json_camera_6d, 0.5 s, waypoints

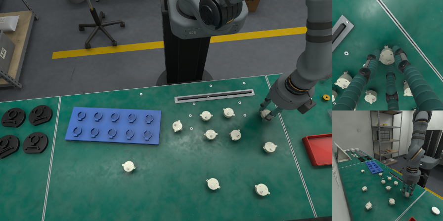R 370 12 746, 4 41 91, 100 -10 0, 33. Base. Camera 1528, -4 -41 -91
{"arm": {"position": [0.370, 0.012, 0.746], "rotation": [-0.090, -0.905, 0.416, 0.995, -0.098, 0.003], "gripper": 0.033}, "base": [0.000, 0.000, 0.000]}

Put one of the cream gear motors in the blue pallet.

{"arm": {"position": [0.355, -0.005, 0.704], "rotation": [-0.091, -0.904, 0.417, 0.995, -0.099, 0.003], "gripper": 0.027}, "base": [0.000, 0.000, 0.000]}
